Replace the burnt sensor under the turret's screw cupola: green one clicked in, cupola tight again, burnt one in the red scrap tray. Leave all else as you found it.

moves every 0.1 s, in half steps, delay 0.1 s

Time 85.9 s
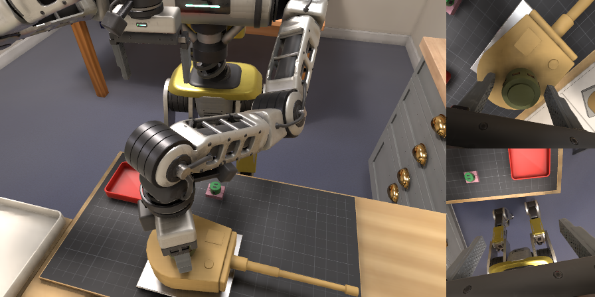C546 R466582376500600500401500510110e399553369 L482617306501600500526500404074e526589356

Le527474486
Le527474486
Le525472487
Le523470488
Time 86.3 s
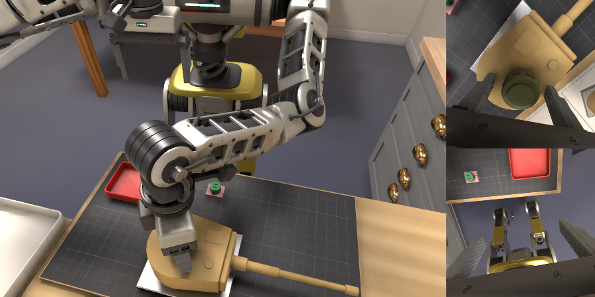C546 R466582376500600500401500510110e399553369 L482617306501600500526499404074e532584353

Le521466488
Le519466489
Le518464490
Le516464492
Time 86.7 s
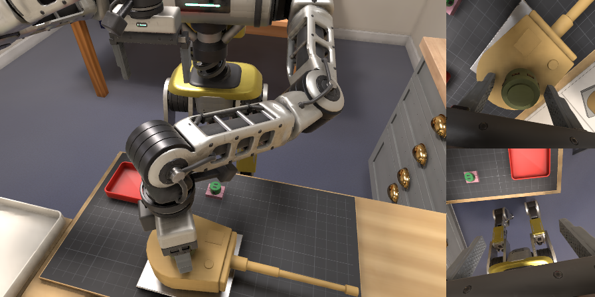C546 R466582376500600500401500510110e399553369 L482617306501600500526499404074e536577350

Le513462493
Le511460494
Le507460495
Le503462497
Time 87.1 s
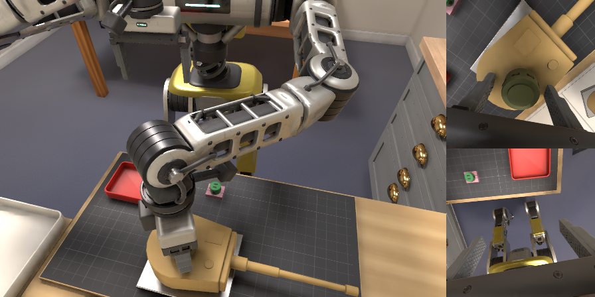C546 R466582376500600500401500510110e399553369 L482617306501600500526500404074e539568349

Le503462497
Re502504499 Le500460500
Le498460501
Le494458502
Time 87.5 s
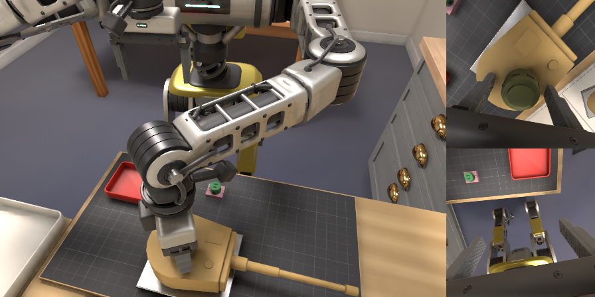C546 R466582376500600500401500510110e399553369 L482617306501600500527500404074e540560349

Le491458505
L500500500500494500500e491466505
L500498500500480500500
L498498501500468500500e494484502
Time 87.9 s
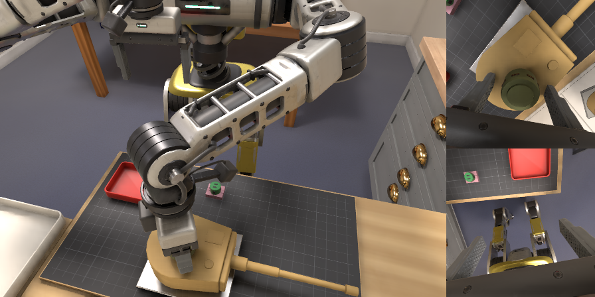C546 R466583376500600500401500510110e399553369 L482617306501600500527500404074e538551349

L497502503500464500500e478454510
L499502503500468500500e459426521
L502500499500472500500e449430529
L503496497500472500500e451446528
